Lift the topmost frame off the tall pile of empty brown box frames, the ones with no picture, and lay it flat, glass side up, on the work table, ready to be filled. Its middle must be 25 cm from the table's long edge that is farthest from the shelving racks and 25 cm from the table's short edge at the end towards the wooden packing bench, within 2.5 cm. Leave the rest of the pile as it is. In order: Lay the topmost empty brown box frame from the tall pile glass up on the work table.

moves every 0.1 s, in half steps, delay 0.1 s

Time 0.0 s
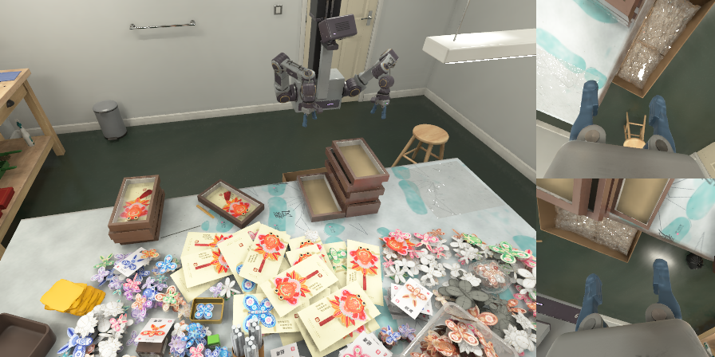C541 R556719609511599500432508427072e519660664 L654725635494599485459511590072e675668698

hold
R495502496499500502500
R490504489495500506500
R480508473490502513500
R469512459482502520500
R457518446479502526500
R449520439475502530500
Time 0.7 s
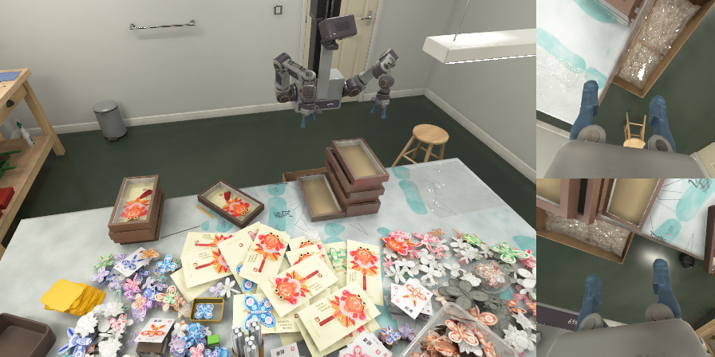C541 R553720605504600495431499427072e522660664 L654725635494599485459511590072e675668698

R447520433474502532500
R447520433471504533500
R447520433471504533500
R446518432471504533500
R447518435472502531500
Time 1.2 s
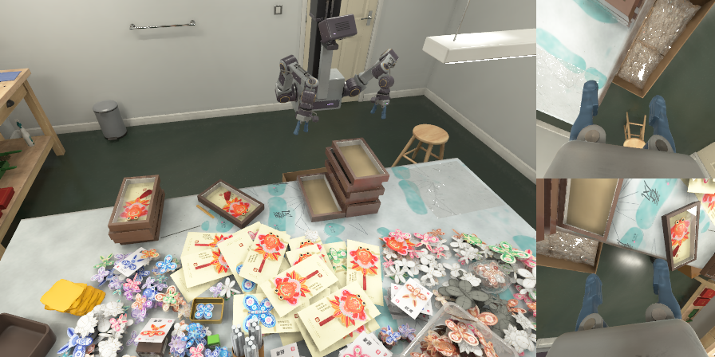C541 R541724591481595477433470432072e530662661 L654725635494599485459511590072e675668698

R449518439474502532500
R458514449476502526500
R470510461482502520500
R481506475488500512500
hold
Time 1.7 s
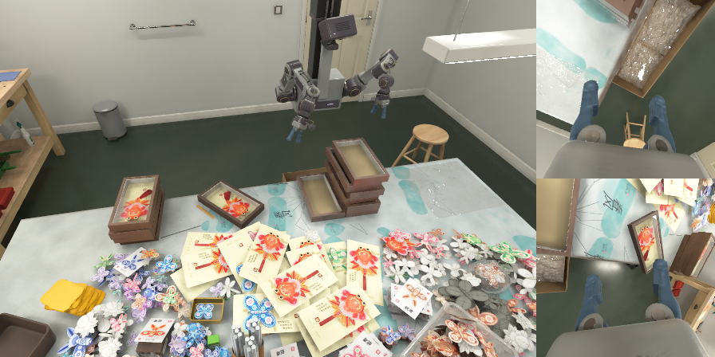C541 R531728578462584461441446440072e536666656 L654725635494599485459511590072e675668698

hold
hold
hold
B500502500
B500508499
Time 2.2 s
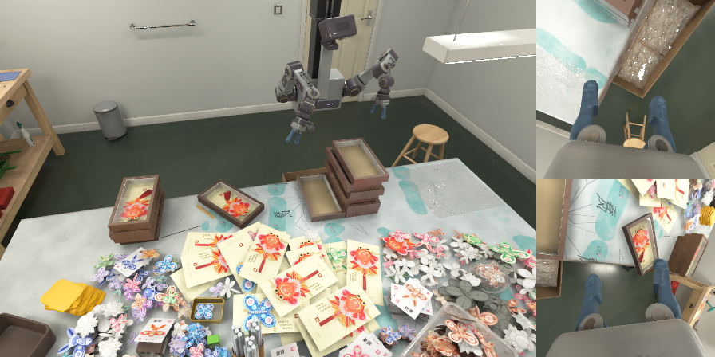C541 R530728577460582459442443442072e536667655 L654725635494599485459511590072e675668698

B501517498
B501525497
R504500500 B502533497
B502540496
B502547495
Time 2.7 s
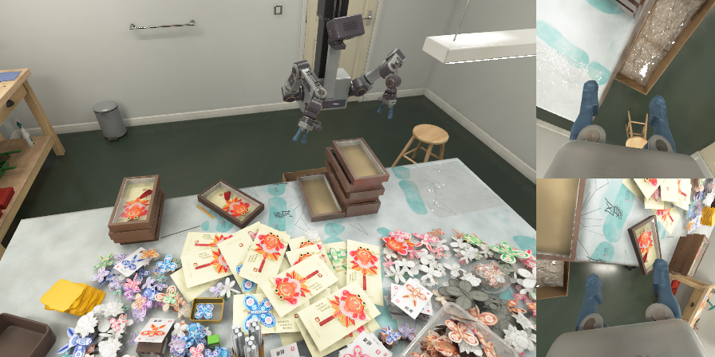C541 R541728579460582459442443442072e546666657 L666725636494599485460511591072e685668699

B502553495
B503558494
B503562493
B503565493
B504568493
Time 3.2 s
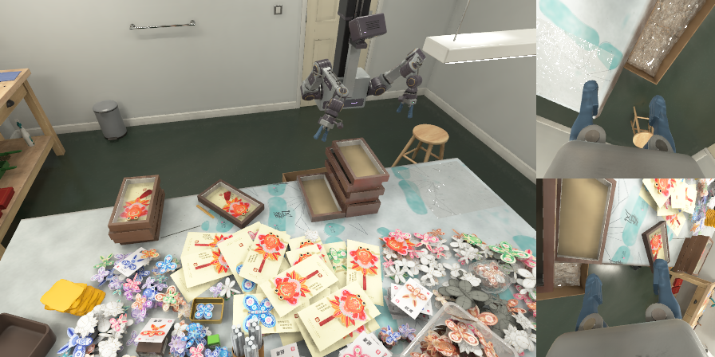C541 R569728583459582460441443443072e574666661 L695725637494599485462511592072e714668700

B504570493
B503570493
B503570493
B504569493
B504566493
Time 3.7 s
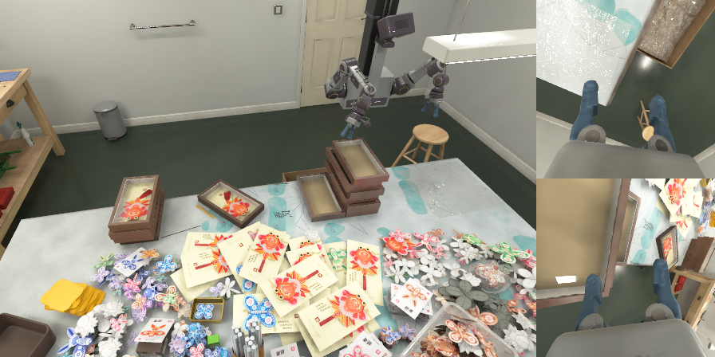C541 R604728588458582461439443445072e611666665 L731725638493599486464511593072e751668700

B503562493
B503558494
B502553495
B502548495
B502541495
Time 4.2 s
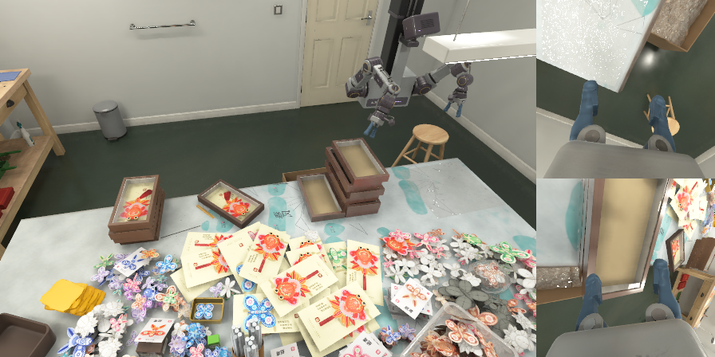C541 R633728590457582462438443446072e643666668 L762725638493599486466511594072e784668699

B502534496
B501526498
B501518499
B500510499
hold
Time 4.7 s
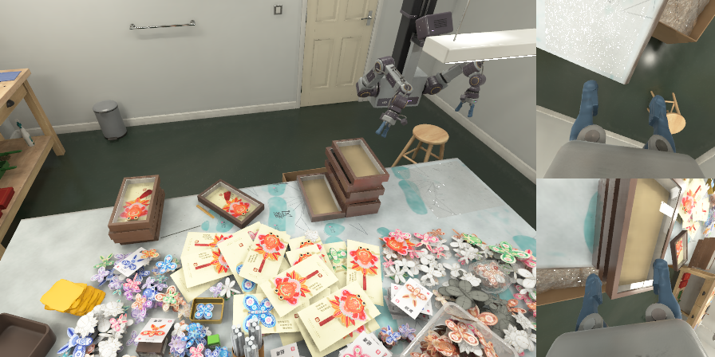C541 R647728591457582463437443447072e659666669 L776725638493599486467511594072e801668699

hold
hold
hold
hold
hold
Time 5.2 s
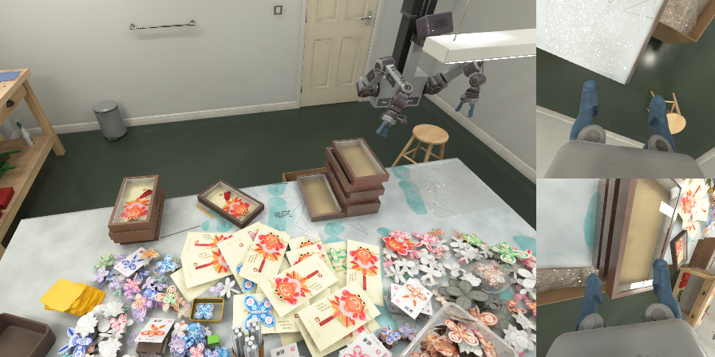C541 R647728592456582463437443447072e660666669 L776725638493599486468511594072e802668699

hold
R501506498496500503500
R499512497491500509500
R498522495485500517500
R497530492480500524500
R497540492477500531500
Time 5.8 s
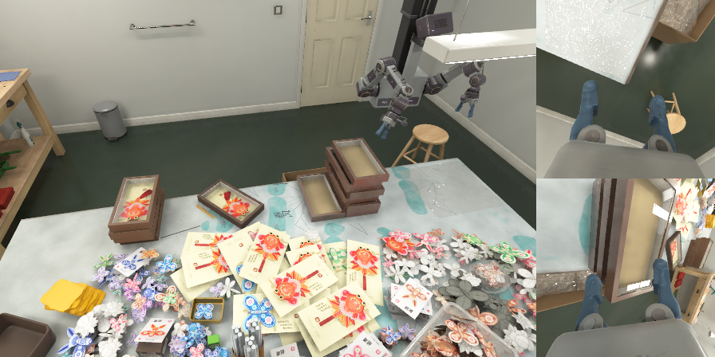C541 R646731591451577458441436451072e661667669 L776725638493599486468511594072e802668699

R495542491473502534500
R497544492473500534500
R497542492471500533500e548548469
R498542490471500533500e540558462
R498542490470500535500e536570457
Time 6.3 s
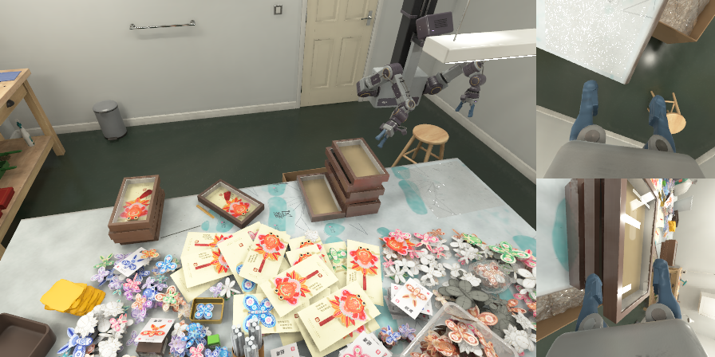C541 R645740589435553446459415466072e671674664 L776725638493599486468511594072e802668699

R498542490470500535500e535582454
R497542492472500536500e532592455
R497542492473500534500e529598458
R496540489473500534500e530606465
R487532485475500530500
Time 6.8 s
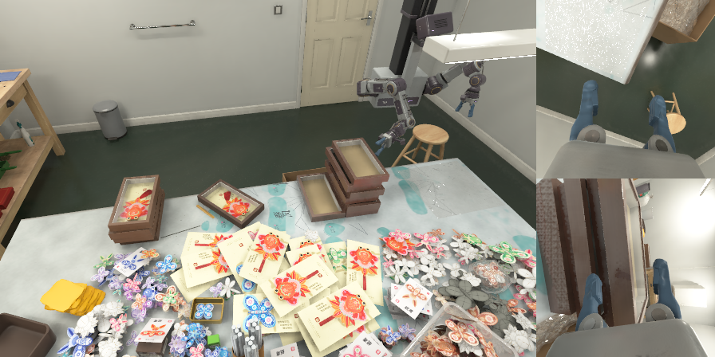C541 R645749587425523438483403485072e677691654 L776725638493599486468511594072e802668699

R479526479479500526500
R471516473483500521500
R465508470489500515493
R466504473492500507500
R469502477496500505492
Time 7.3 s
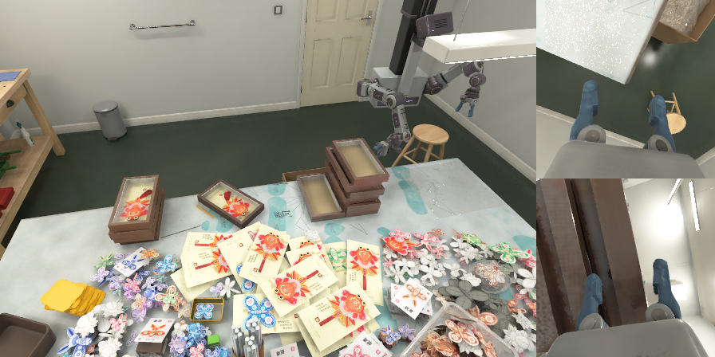C541 R639753581423502436499400499072e680709650 L776725638493599486468511594072e802668699

R475500482
R484500488
R492500494
hold
hold
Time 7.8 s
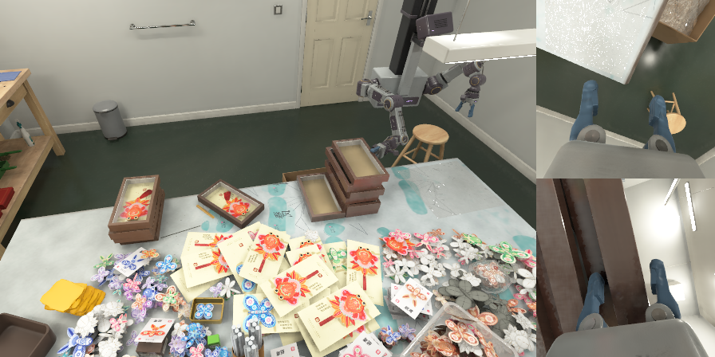C541 R635754578423500436501400500064e677712648 L776725638493599486468511594072e802668699

R500500500500500500460
R500500500500500500460
R500500500500500500460
R500500500500500500460
R500500500500500500460
R500500500500500500460
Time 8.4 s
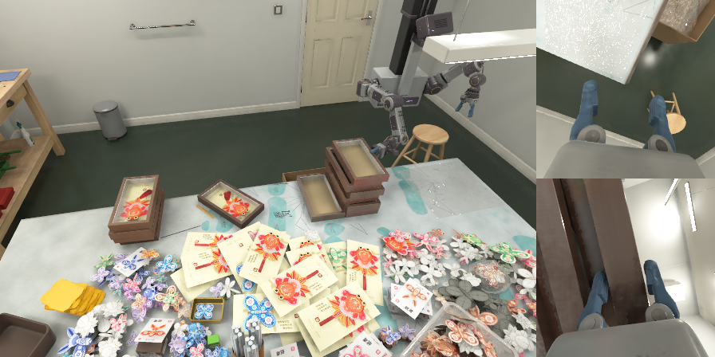C541 R635754578423500436501400500045e677712648 L776725638493599486468511594072e802668699

R500500500501500498490
R500500500501500498490
R500500500500500500490
hold
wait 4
R498494499501500494500
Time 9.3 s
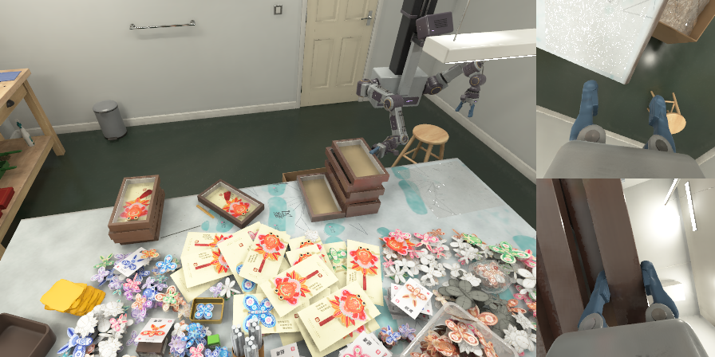C541 R635753578423500436500400500040e677712648 L776725638493599486468511594072e802668699

R496484498502500487500
R492470498504500478500
R488456497506500469500
R482444496506500463500
R479438497506500459500
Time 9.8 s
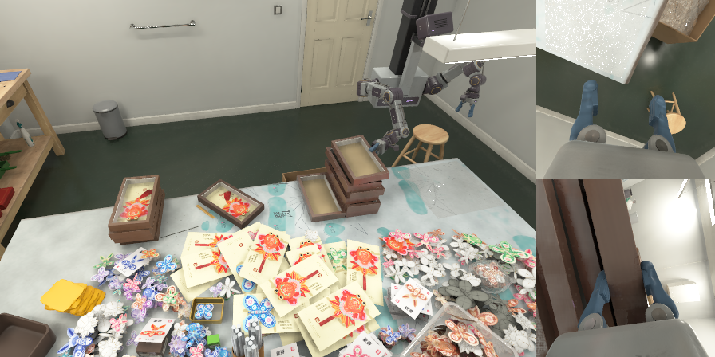C541 R634748578424513437485401497040e674702649 L776725638493599486468511594072e802668699

R476436495507500457500
R472438493505500456500
R468440494505500456500
R465444495504500458500
R461446493504500458500
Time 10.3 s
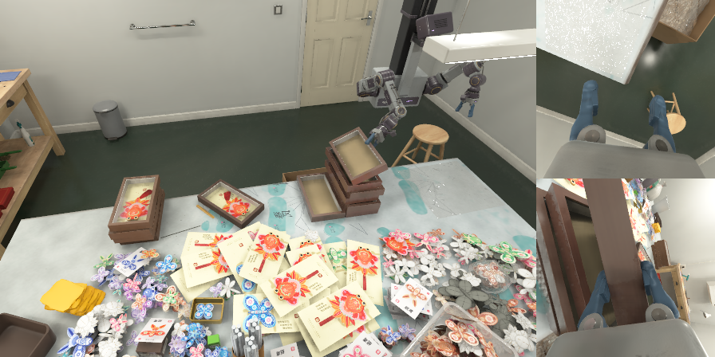C541 R628735577434543439452413491040e660680656 L776725638493599486468511594072e802668699

R457448493504500458500
R453446491505500456500
R449446491505500456500
R447440490504500458500
R445436490505500461500
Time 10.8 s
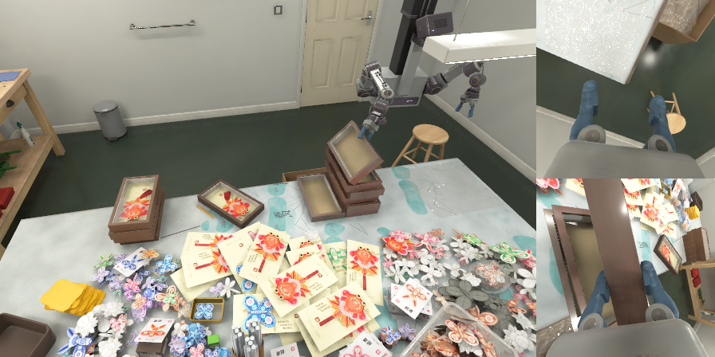C541 R618724576453567442425436486040e642671664 L776725638493599486468511594072e802668699

R450428490504500464500
R458428491503502470500
R470438493500502480500
R480454495499502488500
R491472496
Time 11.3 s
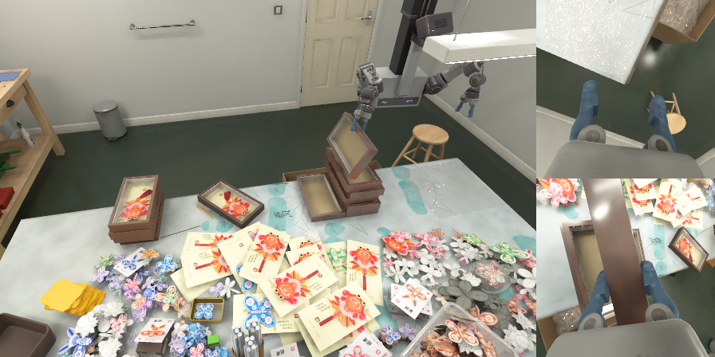C541 R609710574472579445411457484039e635673664 L776725638493599486468511594072e802668699

hold
hold
hold
hold
B500498500
B500495501
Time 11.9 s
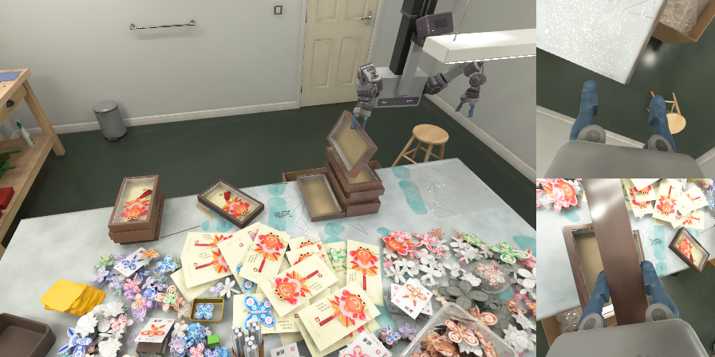C541 R608708574472579445410458485039e636674663 L776725638493599486468511594072e802668699

B499491501
B499488502
B499485502
B498482503
B498478503
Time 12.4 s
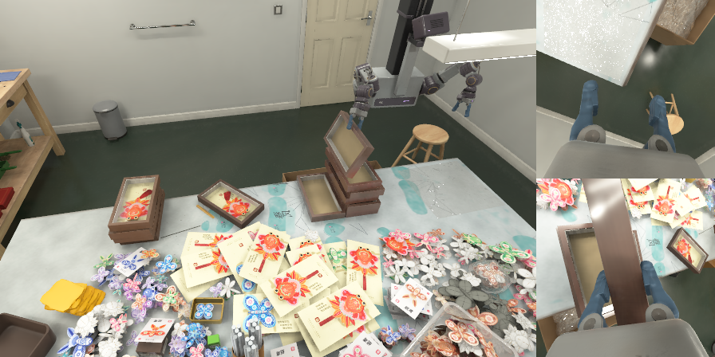C541 R603708573473579445411458484039e631674663 L770725638493599486467511594072e797668699

R497498501 B498475504
B498472504
B498469505
B497465505
B497462505
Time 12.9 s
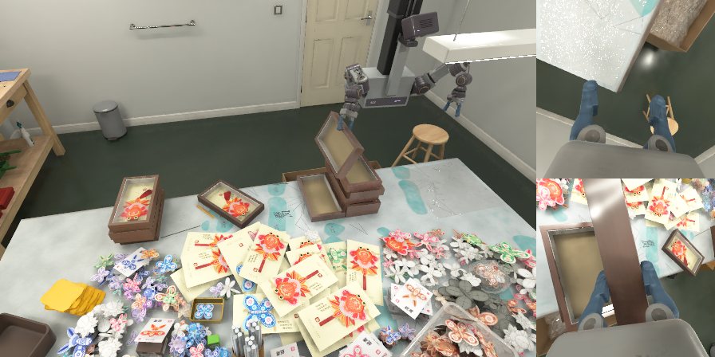C541 R590708572474579444411458483039e617674662 L757725639493599486465511593072e783668701

B497460506
B497457507
B496454507
B496451507
B496449507
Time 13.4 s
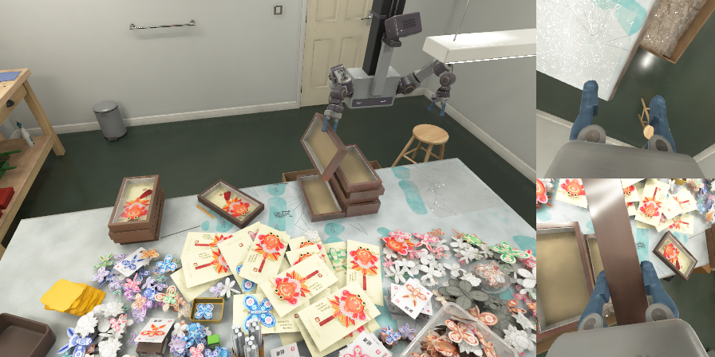C541 R570708569475579444411458481039e596674660 L735725641493599485463511592072e761668703

B496446508
B495444508
B495441509
B495439509
B496437509
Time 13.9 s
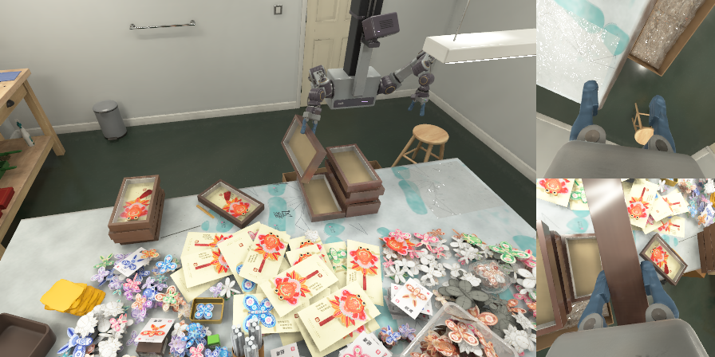C541 R544708565477579443412458478039e568674657 L707725642494599485460511591072e731668704

B496436509
B495434510
B494432510
B495431510
B495429510
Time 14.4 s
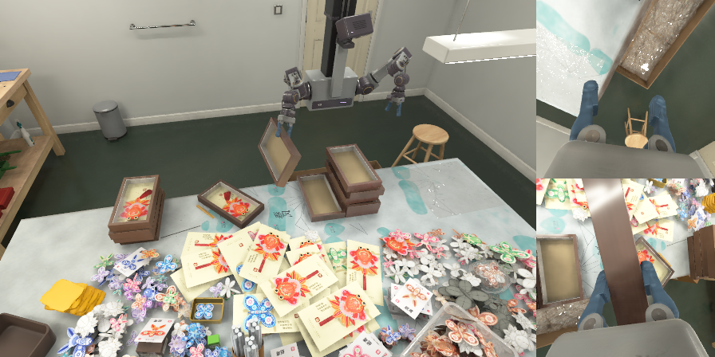C541 R514708559479579442413458475039e535674651 L673725642494599485457511590072e696668705

B495428511
B494427511
B494426511
B495426511
B495425511
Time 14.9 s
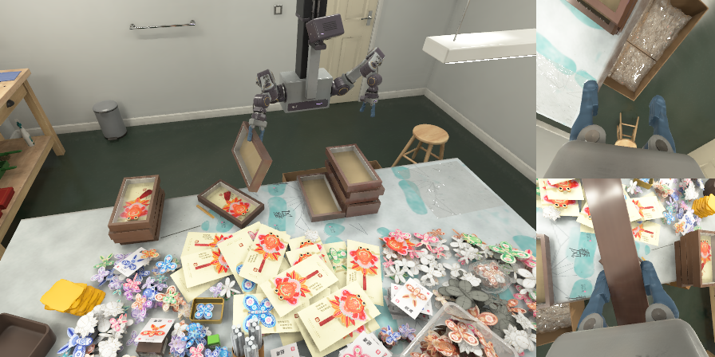C541 R481708551481579441414458471039e498674644 L637725640495599485453511588072e657668704

B494424511
B494424511
B494424511
B495424511
B495424511
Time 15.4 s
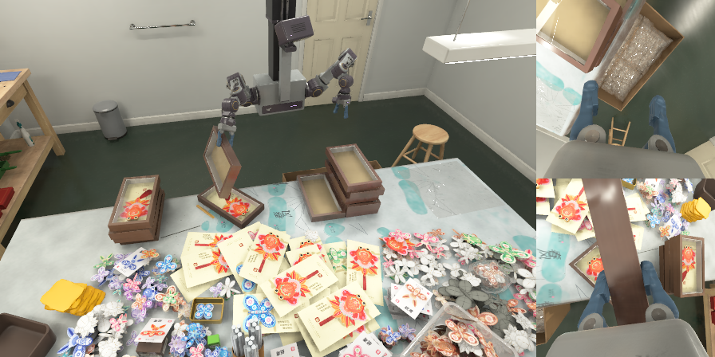C541 R447708541484579440415458468039e460674635 L599725637496599485450511586072e616668702

B494425511
B494425511
B495426511
B495426511
B494427511
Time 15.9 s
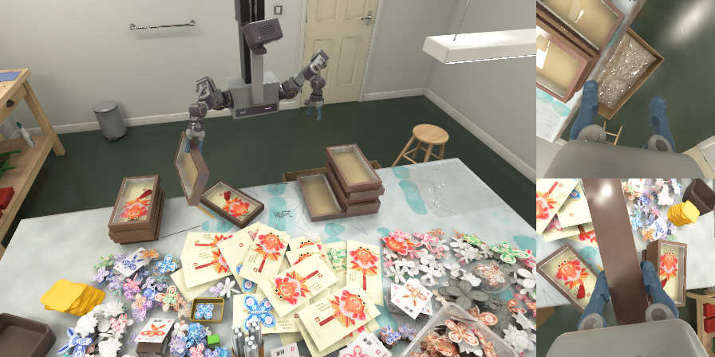C541 R413708530486579440417458464039e423674624 L561725632496599484446511584072e576668698

B494428511
B495430511
B495431510
B495433510
B495435510
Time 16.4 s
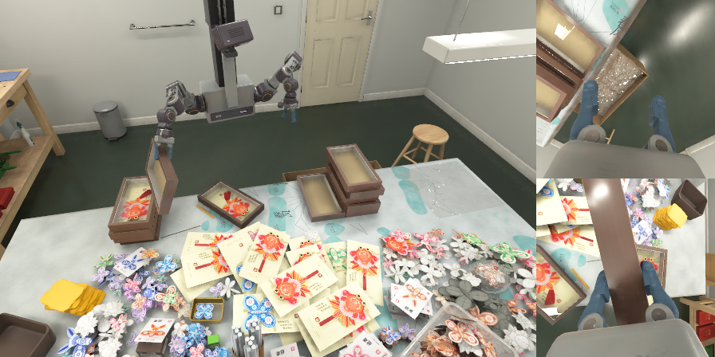C541 R383708518489579439418458461039e388674613 L526725626497599484443511581072e538668692

B495436509
B495438509
B496440509
B496442508
B496444508
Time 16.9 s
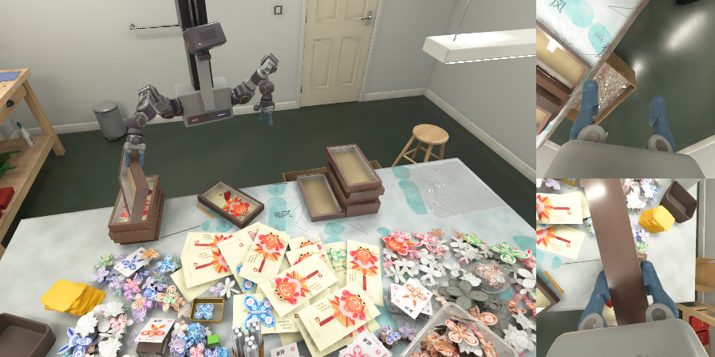C541 R356708507491579439420458458039e357674601 L495725620498599484440511579072e504668686

B496447508
B496450508
B496452507
B496455506
B496458506
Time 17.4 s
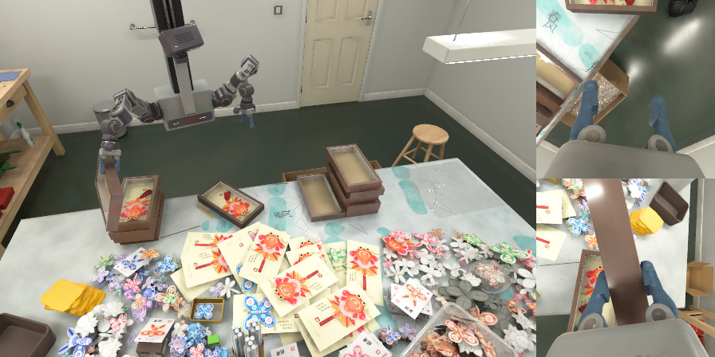C541 R334708497493579439421458456039e332674591 L470725613498599484438511577072e477668680

B497460506
B497463506
B497466505
B498470504
B498473504
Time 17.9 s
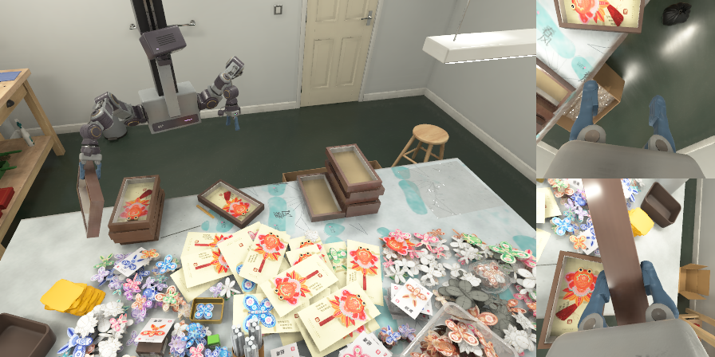C541 R318708489494579439422458454039e313674583 L452725609498599484436511576072e456668675

B498476504
B498479503
B499483502
B499486502
B499489502
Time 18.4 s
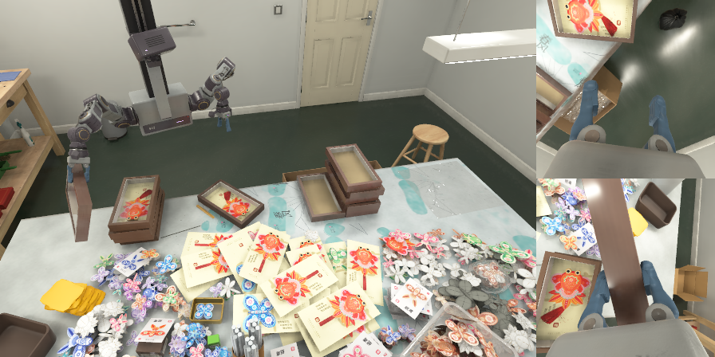C541 R309708484495579439422458453039e303674578 L442725606499599484435511575072e444668672

B499493501
B500497500
B500495501
B499485502
B497469504
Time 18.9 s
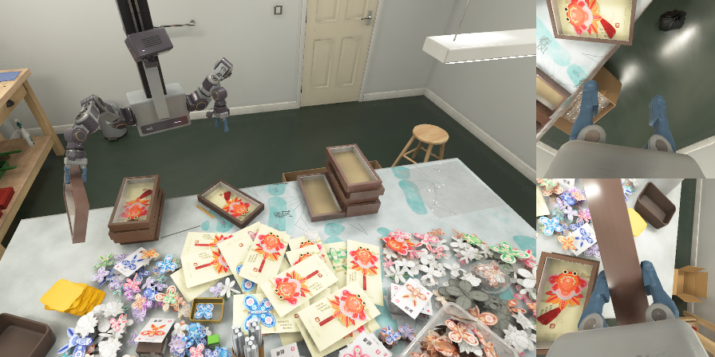C541 R307708483495579439422458453039e300674576 L439725605499599484435511575072e441668671

B496455506
B496447507
B496446507
B495450507
B493460505
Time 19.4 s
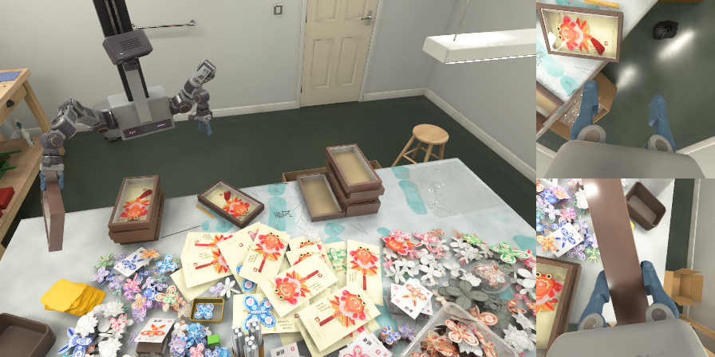C541 R287708473496579438424458451039e280674567 L416725597499599484433511574072e419668665

R502498501 B493475503
B497490502
hold
hold
hold
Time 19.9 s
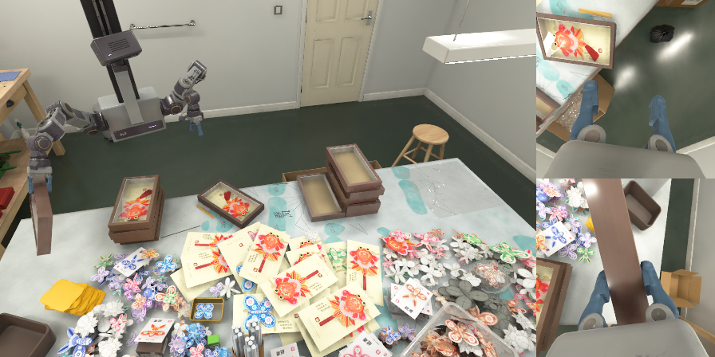C541 R280708470497579438424458450039e269674563 L408725596499599484433511573072e406668662

hold
hold
hold
R489504499
R478514501499498502500
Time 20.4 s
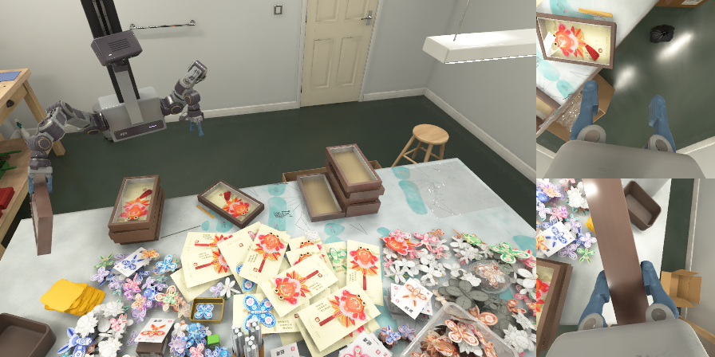C541 R280708470497579438424458450039e269674563 L408725596499599484433511573072e407668662

R455530501500496500500
R437542501500494500500
R417556503500492500500
R405566504500490500500
R400570506500490500500
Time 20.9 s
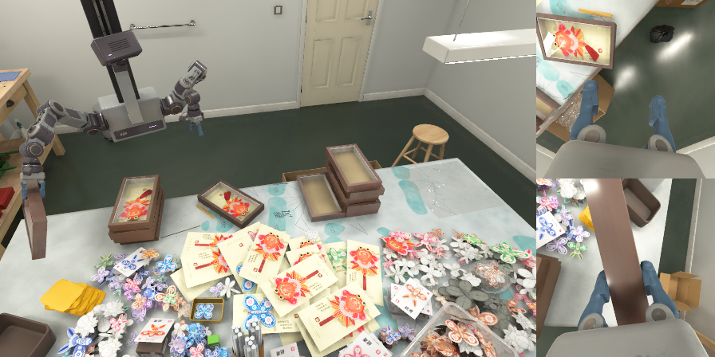C541 R267717470500578438427458447040e258674564 L408725596499599484433511573072e407668662

R398572505500490500500
R396572504502490501500
R398574505501492503500
R408576503499492502500
R425584504498494504500
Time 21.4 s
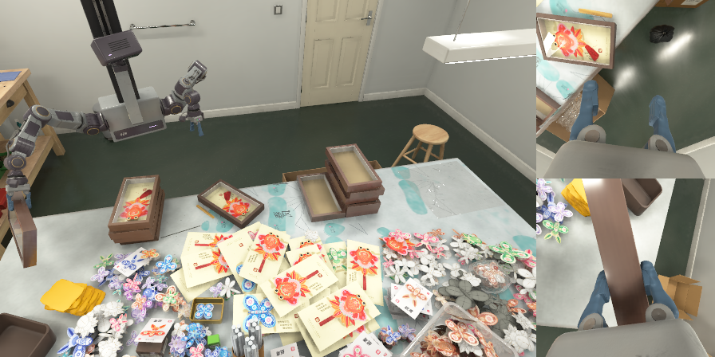C541 R245734471505579438431458441040e240680565 L407725596499599484433511573072e407668662

R448594507498496504500
R470604508496498505500
R491610509495500506500
R506610512492500507500
R516600517490500513500
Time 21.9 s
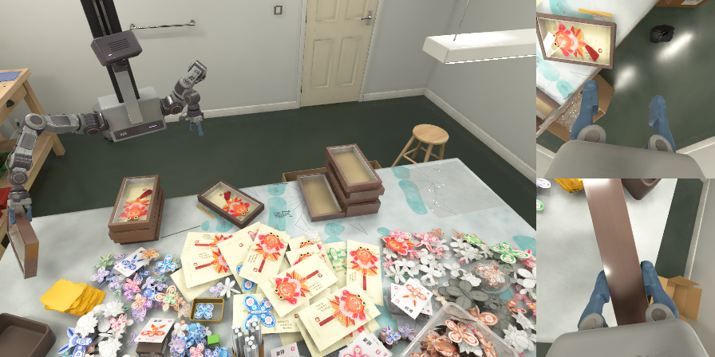C541 R236756472504577436435454440040e230690564 L407725596499599484433511573072e407668662

R523592522485500517500
R527578526481500522500
R533568529477498525500
R536556530476498528500e527514475
R536548532475498530500
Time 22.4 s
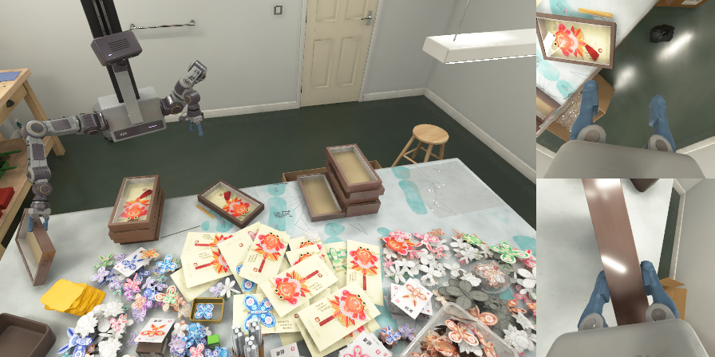C541 R241775477493566426443436448040e230697561 L407725596499599484433511573072e407668662

R536542532475500530500
R532542531475500530500
R531544528475498530500
R528546524475498530500
R527546522476498528500
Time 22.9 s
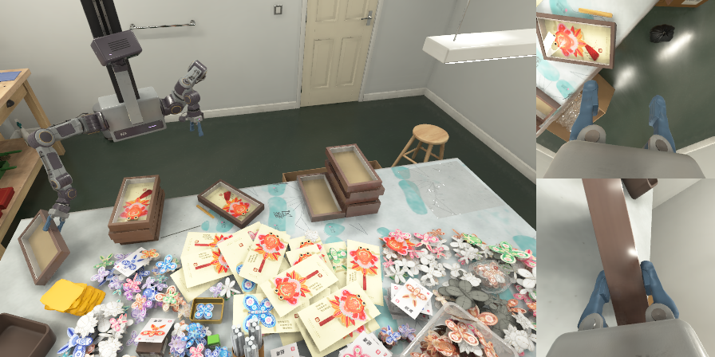C541 R248785484479545413461415465040e239702553 L407725596499599484433511573072e407668662

R526546521476498528500
R522544519479498526500
R517540515480500524500
R512534512484500519500
R509530509488500516500
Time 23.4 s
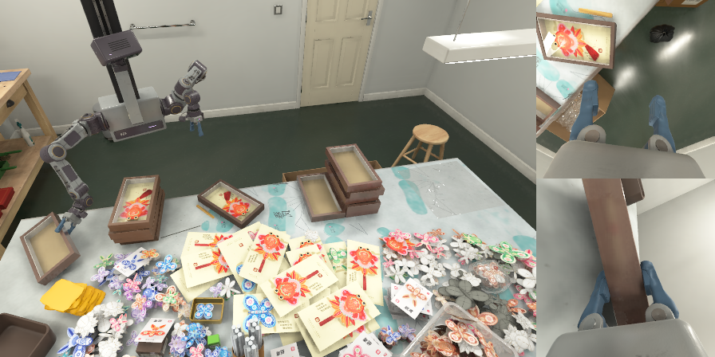C541 R253795488471523407480404482040e248719548 L407725596499599484433511573072e407668662

R506522507493498510500
R505514504495500506500
hold
hold
hold
